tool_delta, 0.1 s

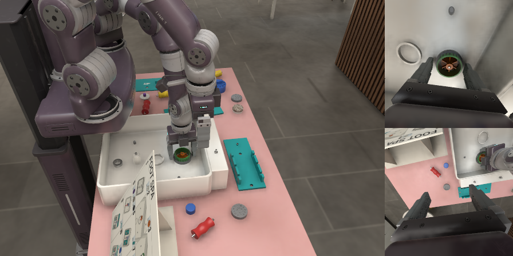R 20 524 596, 1 100 0, -13 0 99, 94. L -36 814 794, 0 100 0, 98 0 21, 74. Base. Camera 1637, 0 66 75, 100 0 0

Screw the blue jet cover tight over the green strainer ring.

R500500500500500500500 L500500487499500499500 B500500500
